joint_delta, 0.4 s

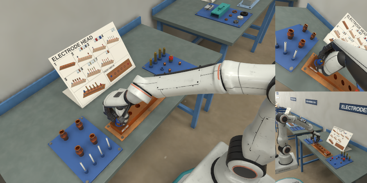R joints -23 -5 125 -20 28 12, 539 200 63, 0 0 -100, 97 24 0, 28, tips 21 42 176, 34 91 178, 9 92 178, -14 57 94, -30 56 85. Torso joints 408. Base. Camera 46 449 826, 54 -41 -73, -66 -75 -7

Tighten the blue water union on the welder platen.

R556509492814504046499t500501500i500500500m500500500r500500500l501500500 B500500500
